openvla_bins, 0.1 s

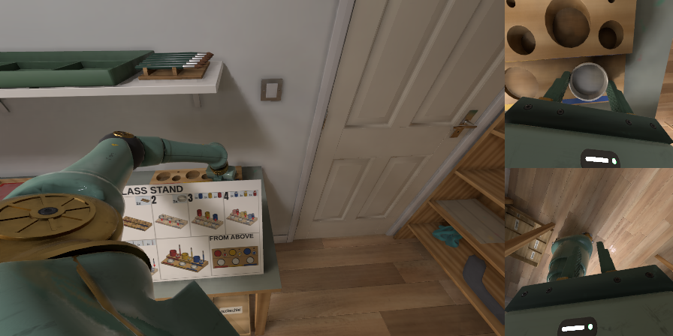R 408 397 281, 4 75 66, 75 41 -51, 30. L -119 75 831, 5 59 80, 98 12 -15, 67. Base. Head 41 39. Camera 628, 0 -78 -63

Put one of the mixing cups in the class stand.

128 128 128 128 128 128 69 128 129 129 128 128 128 142 128 128 128 128 128
